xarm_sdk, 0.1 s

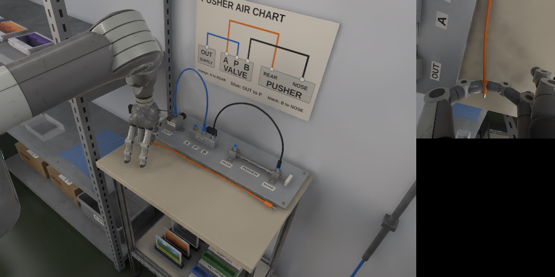R 586 206 31, 1 -4 -100, -85 -53 2, 4, tips 0 -16 156, 30 102 173, 0 11 159, -30 103 173. Camera 207 -579 752, 50 60 -63, 79 -61 5
arm.set_servo_cartesian([586.4, 205.6, 31.0, 179.0, -2.1, -57.7])
arm.set_gripper_position(23)
arm.move_thumb(0.0, -16.3, 156.3)
arm.move_index(30.3, 102.0, 172.7)
arm.move_middle(0.0, 11.2, 159.2)
arm.move_ring(-30.3, 102.6, 172.7)

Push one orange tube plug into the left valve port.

arm.set_servo_cartesian([591.5, 201.2, 60.3, 181.9, -9.0, -53.9])
arm.set_gripper_position(0)
arm.move_thumb(0.0, -3.2, 149.3)
arm.move_index(30.3, 95.3, 176.0)
arm.move_middle(0.0, -10.3, 145.3)
arm.move_ring(-30.3, 97.4, 175.7)
